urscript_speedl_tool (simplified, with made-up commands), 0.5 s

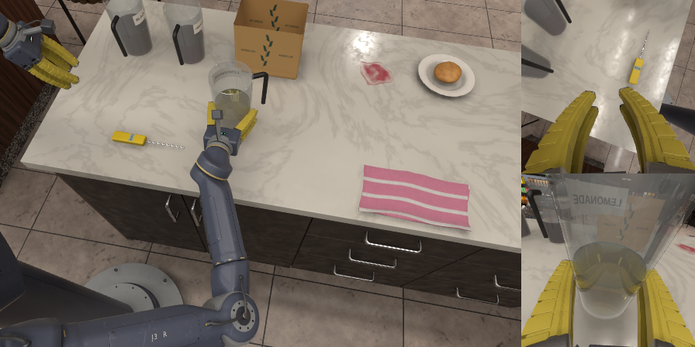R -62 838 630, 18 24 95, 98 0 -19, 97. L -484 729 661, 46 88 11, 23 0 -97, 37. Camera 922, 2 89 45, 100 -2 0

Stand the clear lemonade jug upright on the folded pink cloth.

right: speedl(in_tool([-0.012, 0.223, -0.047, -0.39, 0.01, 0.11]), a=5)
right: rq_move(52)
left: speedl(in_tool([0.000, 0.000, 0.000, 0.00, 0.00, 0.00]), a=5)
left: rq_move(172)
